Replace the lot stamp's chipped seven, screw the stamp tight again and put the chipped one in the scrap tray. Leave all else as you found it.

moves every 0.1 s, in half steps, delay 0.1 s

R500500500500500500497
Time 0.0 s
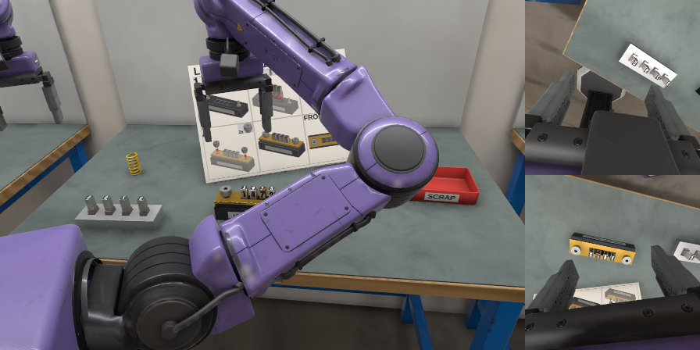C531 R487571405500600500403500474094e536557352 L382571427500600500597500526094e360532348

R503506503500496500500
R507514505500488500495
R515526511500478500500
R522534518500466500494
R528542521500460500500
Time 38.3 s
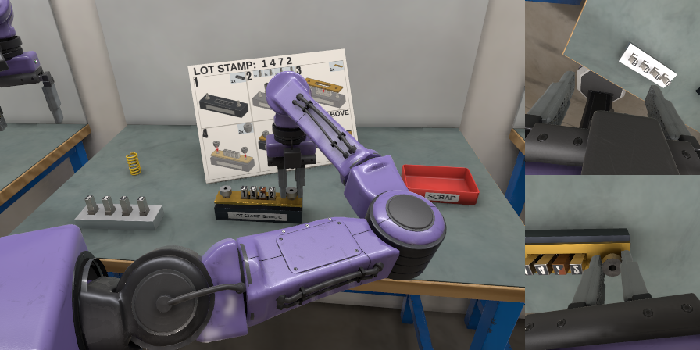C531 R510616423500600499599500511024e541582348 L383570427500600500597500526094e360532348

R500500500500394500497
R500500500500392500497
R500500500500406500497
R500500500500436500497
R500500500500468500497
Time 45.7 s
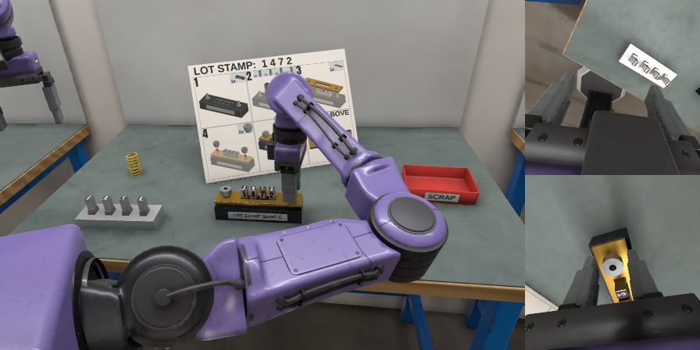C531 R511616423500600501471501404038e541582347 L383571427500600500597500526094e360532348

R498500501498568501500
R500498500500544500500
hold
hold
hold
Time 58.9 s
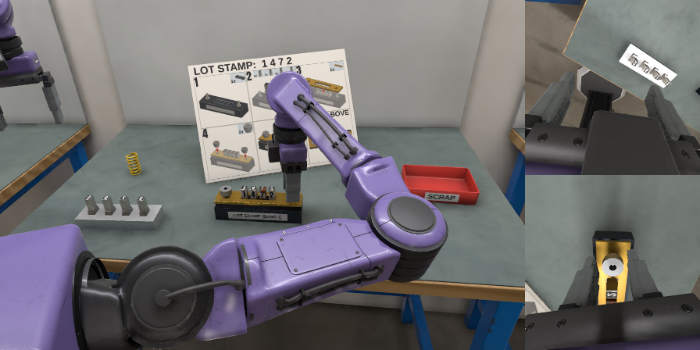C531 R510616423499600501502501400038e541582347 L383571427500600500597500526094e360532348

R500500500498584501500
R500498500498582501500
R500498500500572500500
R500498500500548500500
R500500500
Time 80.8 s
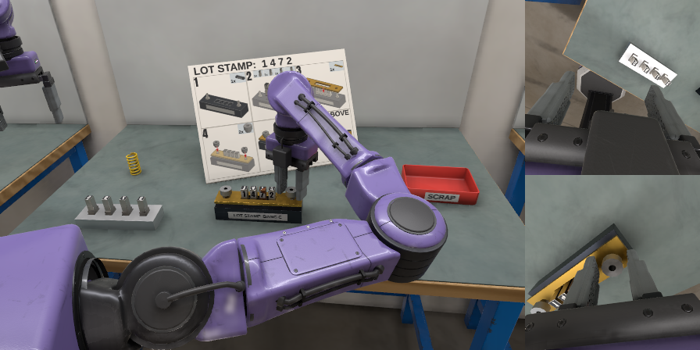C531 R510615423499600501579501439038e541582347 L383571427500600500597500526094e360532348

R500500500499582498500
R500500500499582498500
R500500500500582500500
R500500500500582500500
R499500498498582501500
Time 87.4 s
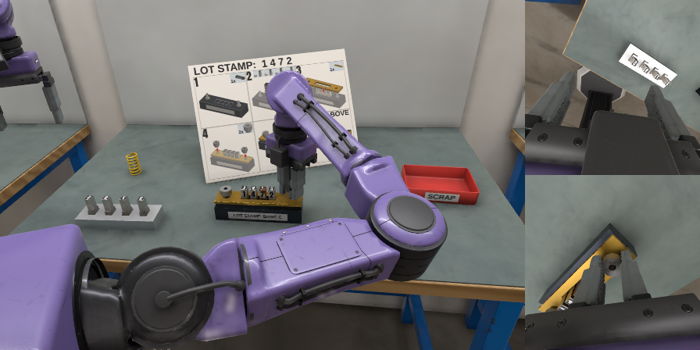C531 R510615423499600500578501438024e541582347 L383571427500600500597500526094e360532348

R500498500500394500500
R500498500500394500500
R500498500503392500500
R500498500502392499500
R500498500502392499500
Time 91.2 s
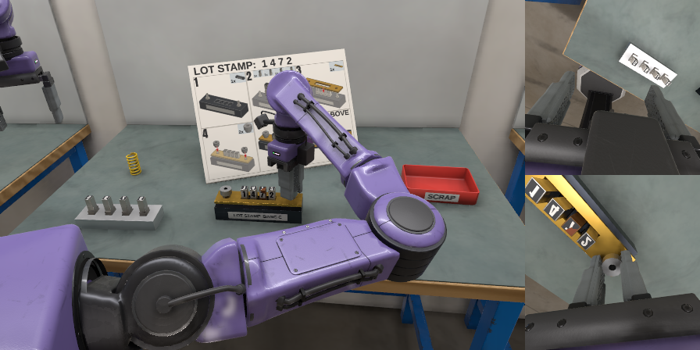C531 R510615423499600500561500579024e541582347 L382571427500600500597500526094e360532348

R500500500500500500514
hold
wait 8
R500500500500514500500
R500500500500538500500
R499500498500562500500
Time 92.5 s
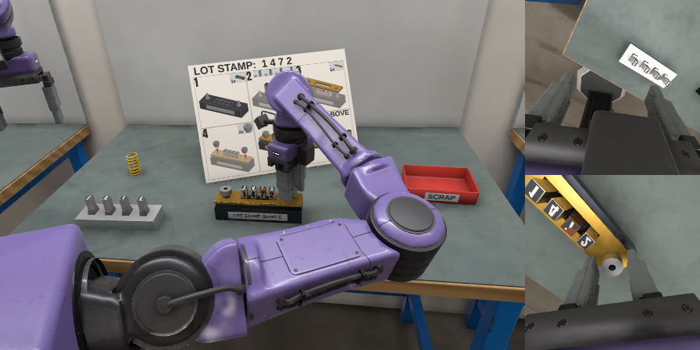C531 R510615423499600500562500578038e541582347 L383571427500600500597500526094e360532348

R499498498500576500500
R499498498500582500500
R500500500498582501500
R500500500498582501500
R500500500498582501500
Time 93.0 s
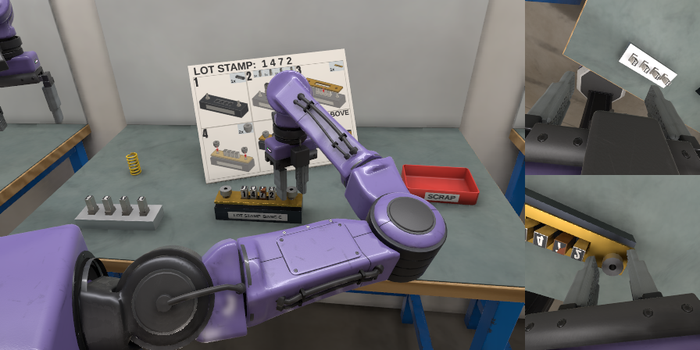C531 R510615423499600500592501539038e541582347 L383571427500600500597500526094e360532348

R498500501500582500500
R498500501500582500500
R500500500500582500500
R500500500500582500500
R499500498498584501500
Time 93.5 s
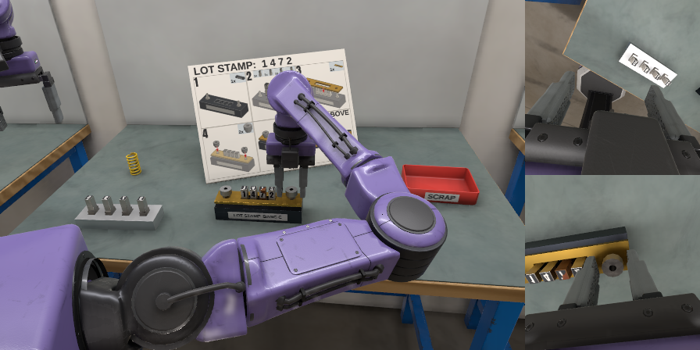C531 R510615423499600500598501483038e541582347 L383571427500600500597500526094e360532348

R499498498498584501500
R499498498498584501500
R500498500499582498500
R500500500499582498500
R500500500499582498500
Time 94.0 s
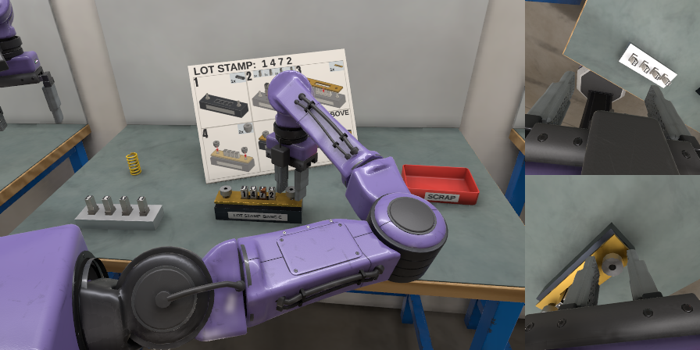C531 R510615423498600500572501431038e541582347 L383571427500600500597500526094e360532348

R500500500500582500500
R500500500500582500500
R500500500498582501500
R500500500498582501500
R500500500498582501500
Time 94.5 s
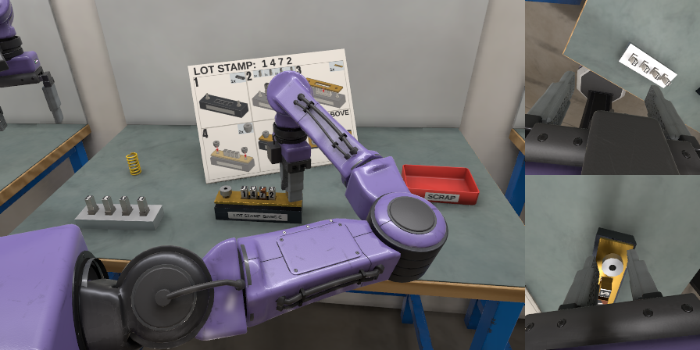C531 R510615423499600501523501403038e541582347 L383571427500600500597500526094e360532348

R500500500500582500500
R499498498500584500500
R499498498500584500500
R499498498500584500500
R500500500498568501500
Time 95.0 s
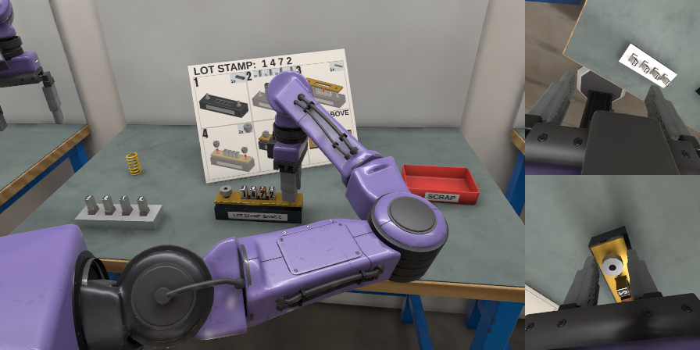C531 R510615423499600501465501406038e541582347 L383571427500600500597500526094e360532348

R500500500498544501500
hold
R500500500500506500500
hold
hold
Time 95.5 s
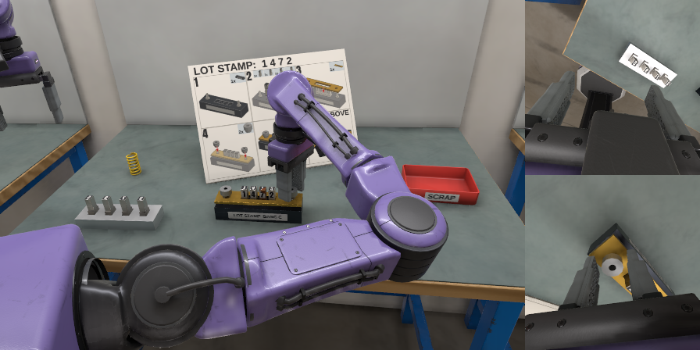C531 R510615423499600501438500421038e541582347 L383571427500600500597500526094e360532348

hold
hold
R500500500500500500497
R500500500500500500497
R500500500500500500497
hold
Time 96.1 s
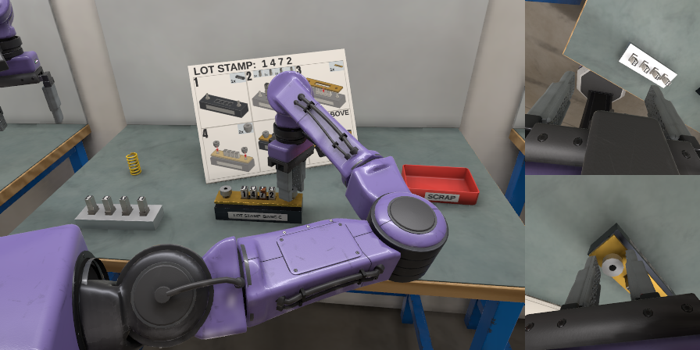C531 R511615423499600501439500421032e541582347 L383571427500600500597500526094e360532348

R500498500500500500497
hold
R500498500500500500497
hold
R499500498500500500497
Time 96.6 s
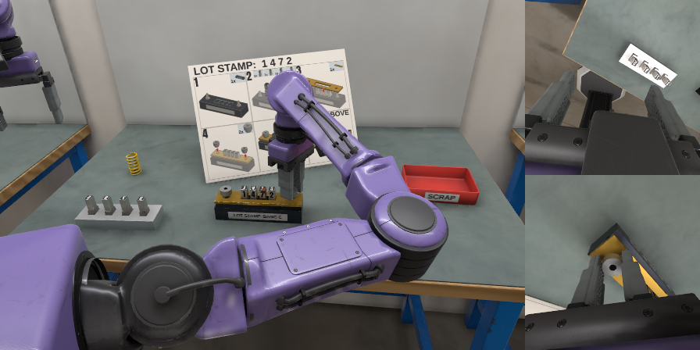C531 R511615423499600501439500421026e541582347 L383571427500600500597500526094e360532348

hold
R500500500500500500497
hold
R500500500500500500497
R500500500500500500497
R500500500500500500497
R500500500500500500497
R500500500500500500497
R500500500500500500497
R500500500500500500497
R500500500500500500497
R500500500500500500497
R500500500500500500497
R500500500500500500497
R500500500500500500497
R500500500500500500497
R500500500500500500497
R500500500500500500497
R500500500500500500497
R500500500500500500497
R500500500500500500497
R500500500500500500497
R500500500500500500497
hold
R500500500500494500497
R500500500502466499497
R500500500502434499497
R498500501502410499497
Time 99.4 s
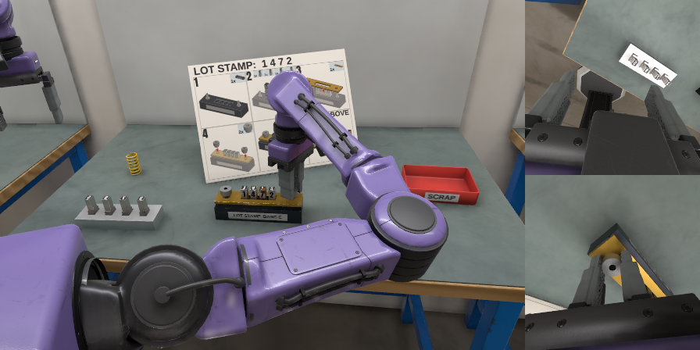C531 R510615423499600501442500418024e541582347 L382571427500600500597500526094e360532348

R498500501502398499500
R498500501502396499500
R500500500502394499500
R500500500502394499500
R500500500503394500500
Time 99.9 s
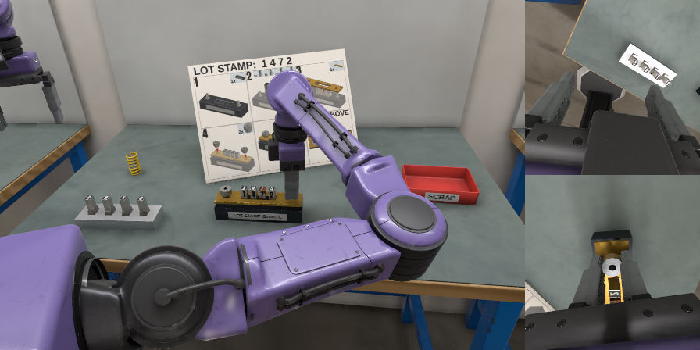C531 R510615423499600500506500400024e541582347 L383570427500600500597500526094e360532348

R500500500503394500500
R500500500503392500500
R500500500502392499500
R500500500500392500500
R500500500500394500500
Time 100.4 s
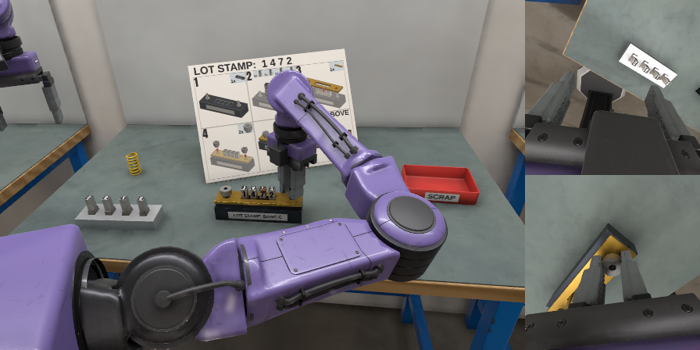C531 R510615423499600500572501431024e541582347 L382571427500600500597500526094e360532348

R500500500500394500500
R500500500503394500500
R500500500503394500500
R500500500503394500500
R499500498502394499500
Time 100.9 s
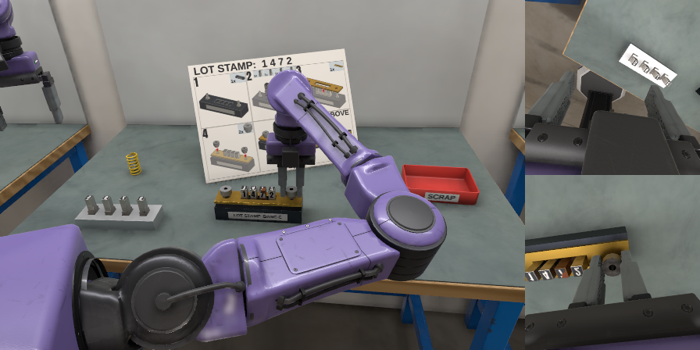C531 R510615423499600500600501498024e541582347 L382571427500600500597500526094e360532348

R499500498500392500500
R499500498500392500500
R500500500500398500500
R500500500500426500500
hold
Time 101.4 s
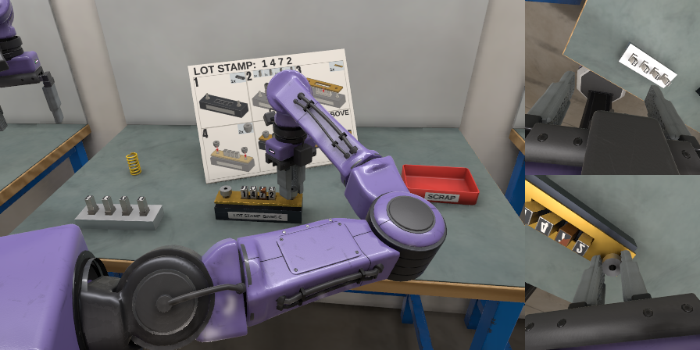C531 R510615423499600500574501567024e541582348 L383571427500600500597500526094e360532348

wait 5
R500498500
hold
hold
R500496500
hold
R500500500
hold
hold
hold
hold
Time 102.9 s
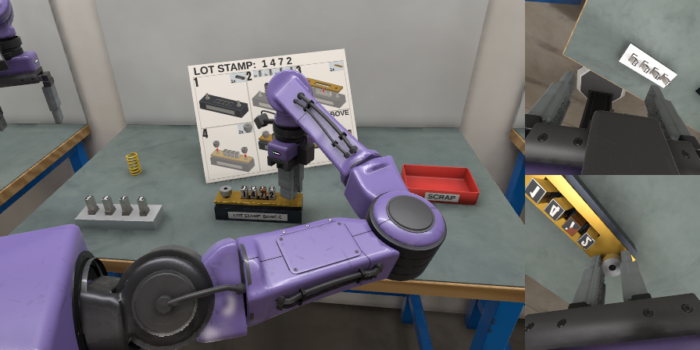C531 R510615423499600500562501579024e541582348 L382571427500600500597500526094e360532348

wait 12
R500500500500500500515
R500500500500500500514
hold
hold
hold
hold
hold
hold
hold
hold
hold
R500500500500506500500
R500500500500528500500
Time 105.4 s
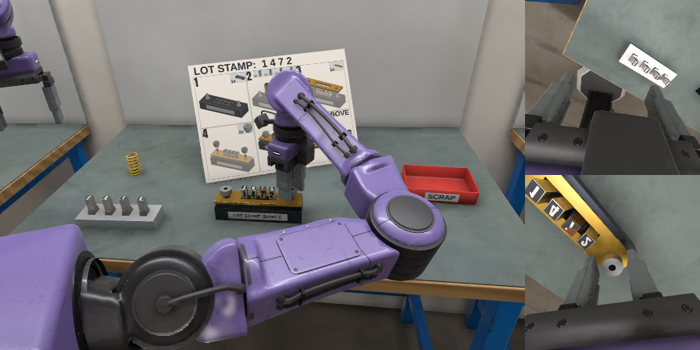C531 R510615423499600500562501579038e541582348 L383571427500600500597500526094e360532348

R499500498500554500500
R499498498500572500500
R499500498500580500500
R500500500498582501500
R500500500498582501500
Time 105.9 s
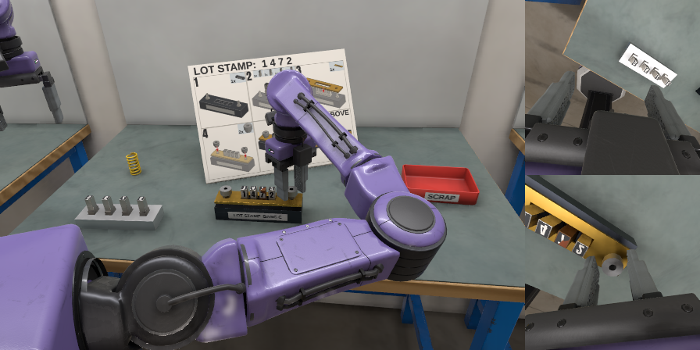C531 R510615423499600500584501553038e541582347 L383571427500600500597500526094e360532348

R500498500498582501500
R500498500500582500500
R500500500500582500500
R499500498500582500500
R499500498500582500500
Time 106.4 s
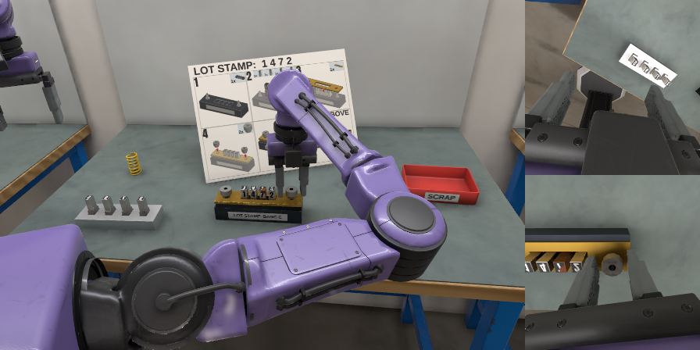C531 R510615423498600500600502498038e541582347 L383571427500600500597500526094e360532348

R500500500500582500500
R500500500498584501500
R498500501498584501500
R498500501498584501500
R500500500499582498500
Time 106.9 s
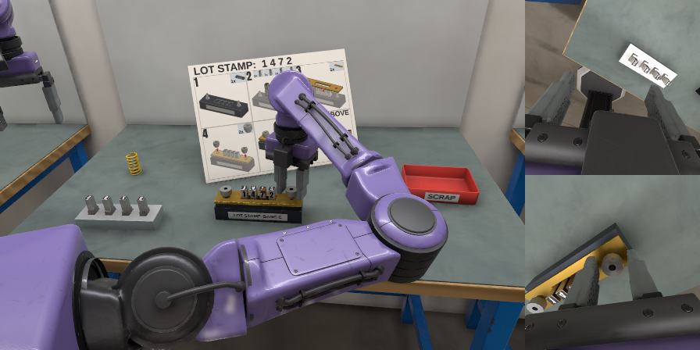C531 R510615423498600501583502444038e541582347 L383571427500600500597500526094e360532348

R500498500499582498500
R500498500500582500500
R500498500498582501500
R500500500498582501500
R502500499498582501500
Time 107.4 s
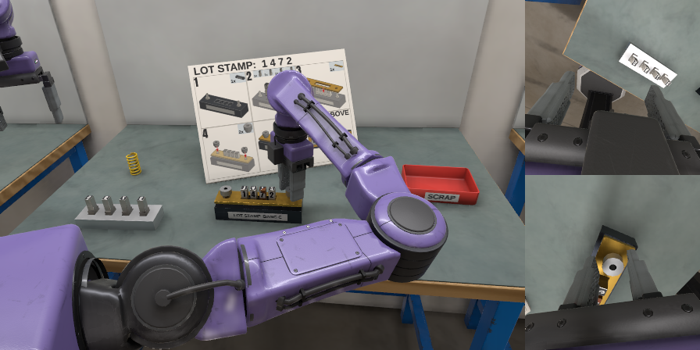C531 R510615423499600501538502408038e541582347 L383571427500600500597500526094e360532348

R500500500500582500500
R500500500500582500500
R499500498500582500500
R499500498498584501500
R499500498498584501500
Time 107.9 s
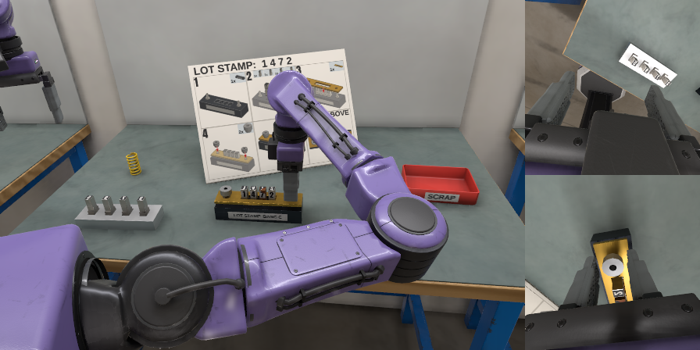C531 R511615423499600501481501402038e541582347 L383571427500600500597500526094e360532348

R500500500498576501500
R500500500500554500500
hold
hold
hold
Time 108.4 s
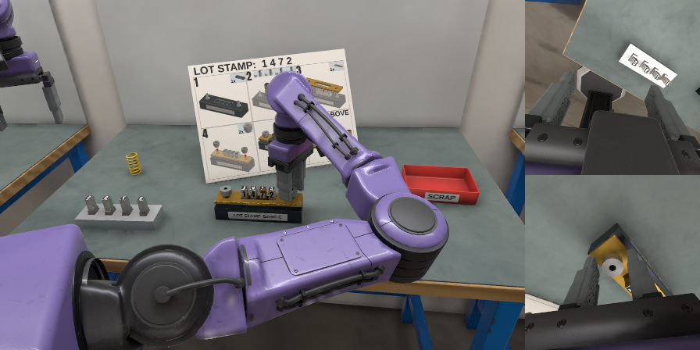C531 R511615423499600501439501421038e541582347 L383571427500600500597500526094e360532348

hold
hold
R500498500
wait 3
R500500500500500500497
R500500500500500500497
R500500500500500500497
R500500500500500500497
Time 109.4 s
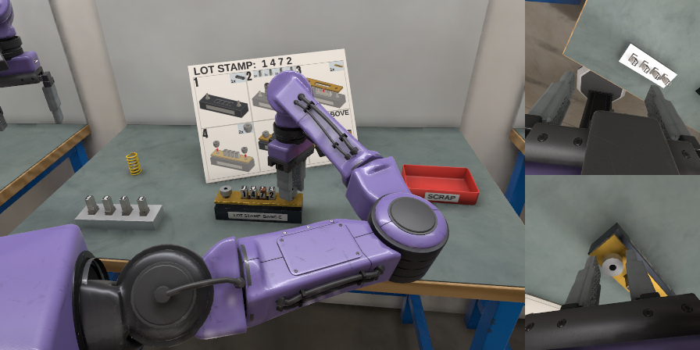C531 R511615423499600502439501421035e541582347 L383571427500600500597500526094e360532348

R500500500500500500497
R499500498500500500497
R499500498500500500497
R499500498500500500497
R500500500500500500497
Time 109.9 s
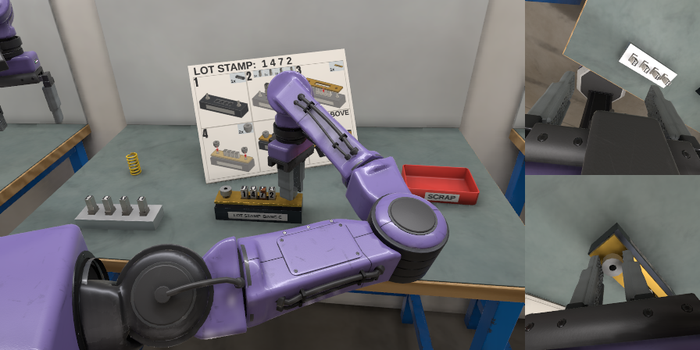C531 R511615423499600502439501421027e541582347 L383571427500600500597500526094e360532348

R500500500500500500497
R500500500500500500497
hold
R500500500500500500497
R500500500500500500497
R500500500500500500497
R500500500500500500497
R500500500500500500497
R500500500500500500497
R500500500500500500497
R500500500500500500497
R500500500500500500497
R500500500500500500497
R500500500500500500497
R500500500500500500497
R500500500500500500497
R500500500500500500497
R500500500500500500497
R500500500500500500497
R500500500500500500497
R500500500500500500497
R500500500500500500497
R500500500500500500497
R500500500500500500497
R500500500500500500497
R500498500500480500497
R500498500500448500497
R500498500500418500497
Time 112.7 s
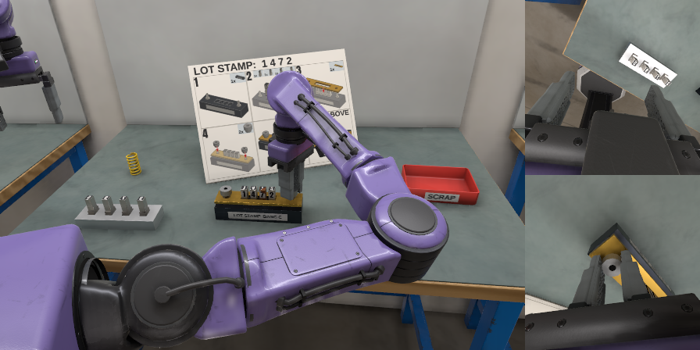C531 R511615423499600501440500420024e541582347 L382571427500600500597500526094e360532348

R500498500502400499497
R500498500502394499497
R500498500502394499497
R500498500502394499500
R500498500502394499500
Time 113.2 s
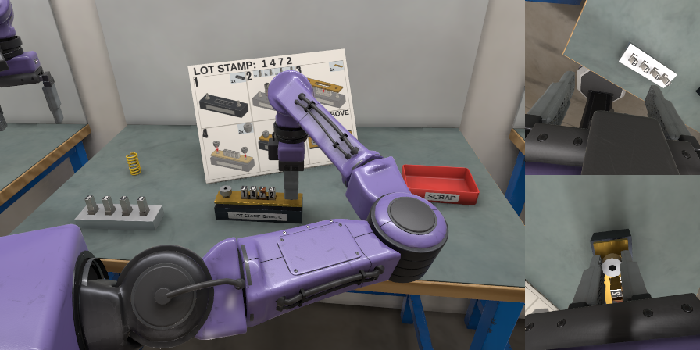C531 R510615423498600501500501400024e541582347 L383571427500600500597500526094e360532348

R500498500502394499500
R500498500502394499500
R500498500503394500500
R500498500503392500500
R500498500503392500500
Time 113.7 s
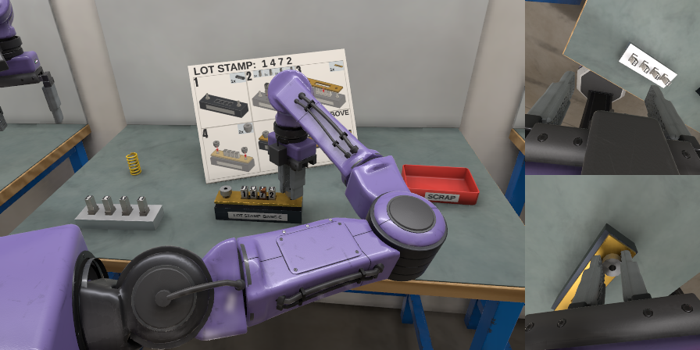C531 R510615423498600500562501422024e541582347 L383571427500600500597500526094e360532348

R500498500503392500500
R500498500503394500500
R500498500502394499500
R499498498502394499500
R499498498502394499500
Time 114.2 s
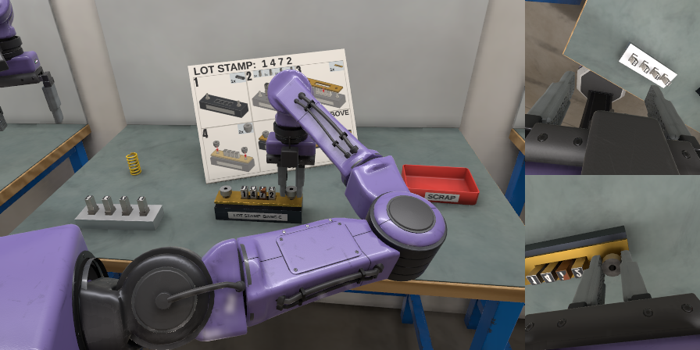C531 R510615423499600500600501492024e541582347 L383571427500600500597500526094e360532348

R499498498500394500500
R499498498500394500500
R499498498500394500500
R499498498500414500500
R499500498500446500500
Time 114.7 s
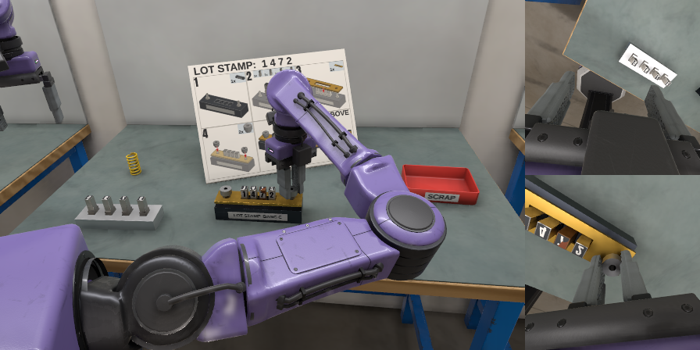C531 R510615423499600500578501562024e541582348 L383571427500600500597500526094e360532348

hold
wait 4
R499498498
hold
hold
R499496498
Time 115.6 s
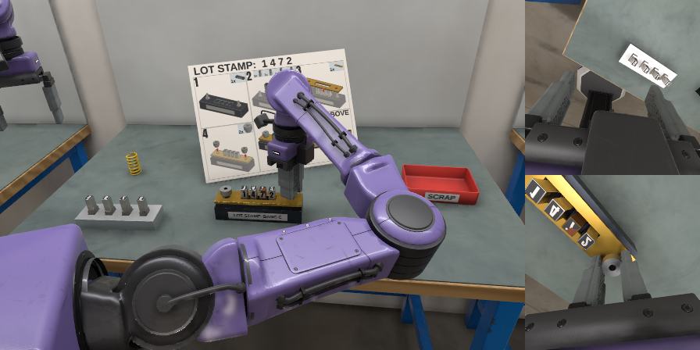C531 R510615423499600499562501579024e541582348 L383571427500600500597500526094e360532348

hold
R499498498
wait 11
R500500500
hold
hold
hold
hold
R500500500500500500514
hold
hold
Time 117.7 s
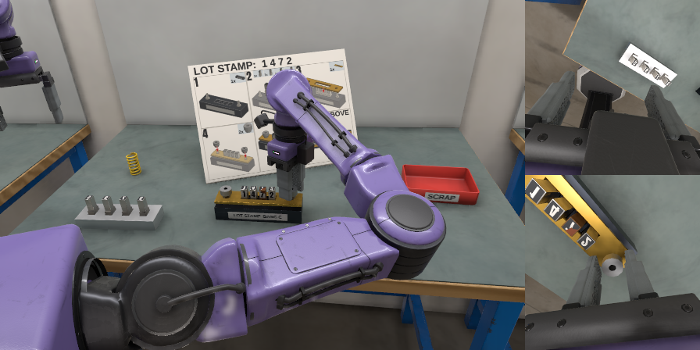C531 R510615423499600499562501579033e541582348 L383571427500600500597500526094e360532348

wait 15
R500498500500514500500
R499498498500538500500
R499498498500562500500
R499500498500576500500
R500500500500582500500
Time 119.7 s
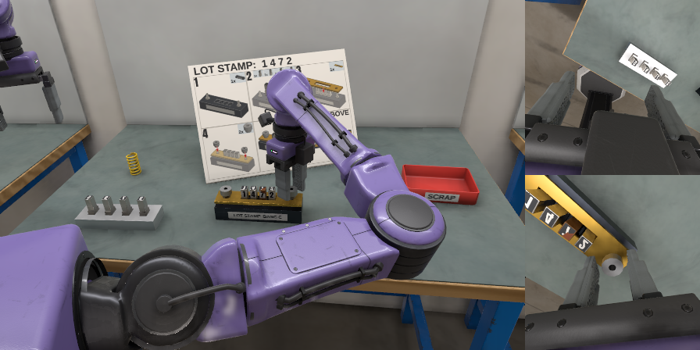C531 R510615423499600499574501568038e541582348 L383571427500600500597500526094e360532348

R500500500498582501500
R500500500498582501500
R500500500498582501500
R500500500500582500500
R500500500500582500500
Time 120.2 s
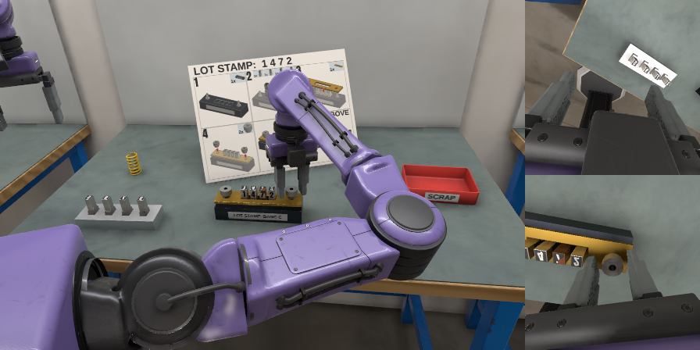C531 R510615423498600499599502517038e541582348 L383571427500600500597500526094e360532348

R499498498500582500500
R497498500500582500500
R499498498500584500500
R500500500497584500500
R500500500498584501500
